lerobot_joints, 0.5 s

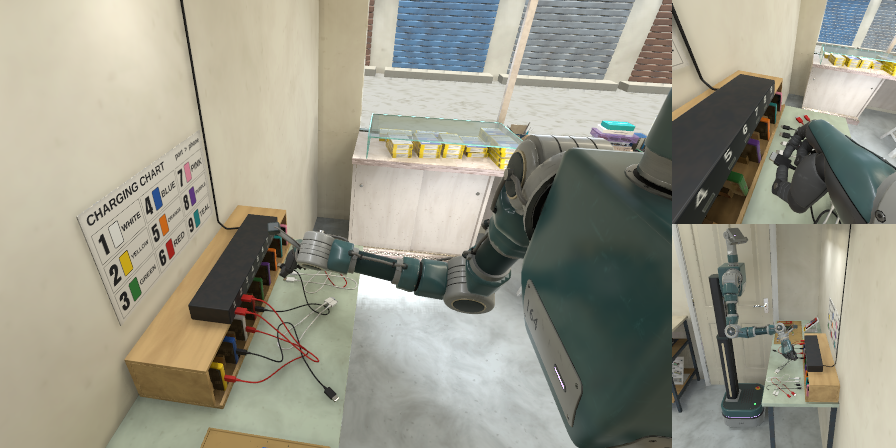R joints -1 25 7 97 -16 -73 106, 496 -456 104, 51 -6 -86, -9 -100 2, 4, tips 18 33 106, 18 60 108, 7 44 66, -10 41 59, -21 41 53. Torso joints 904. Base. Camera 291 280 731, 9 -84 -54, -99 -12 3
{"j1.pos": -1.1, "j2.pos": 25.0, "j3.pos": 6.7, "j4.pos": 97.0, "j5.pos": -15.8, "j6.pos": -73.1, "j7.pos": 105.5, "grip.pos": 4, "thumb_x.pos": 17.9, "thumb_y.pos": 32.7, "thumb_z.pos": 106.3, "index_x.pos": 18.1, "index_y.pos": 59.9, "index_z.pos": 107.9, "middle_x.pos": 6.8, "middle_y.pos": 44.0, "middle_z.pos": 65.5, "ring_x.pos": -9.6, "ring_y.pos": 41.1, "ring_z.pos": 58.7, "little_x.pos": -21.5, "little_y.pos": 40.6, "little_z.pos": 52.9, "t1.pos": 903.8, "forward.pos": 0.0, "left.pos": 0.0, "turn_left.pos": 0.0}

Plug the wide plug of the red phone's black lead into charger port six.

{"j1.pos": 0.7, "j2.pos": 29.1, "j3.pos": 7.2, "j4.pos": 96.4, "j5.pos": -9.0, "j6.pos": -70.2, "j7.pos": 98.6, "grip.pos": 0, "thumb_x.pos": 17.8, "thumb_y.pos": 35.6, "thumb_z.pos": 104.4, "index_x.pos": 18.3, "index_y.pos": 56.1, "index_z.pos": 106.2, "middle_x.pos": 6.8, "middle_y.pos": 44.0, "middle_z.pos": 66.3, "ring_x.pos": -9.8, "ring_y.pos": 40.4, "ring_z.pos": 59.5, "little_x.pos": -21.2, "little_y.pos": 40.6, "little_z.pos": 52.8, "t1.pos": 903.9, "forward.pos": 0.2, "left.pos": 0.0, "turn_left.pos": 0.0}
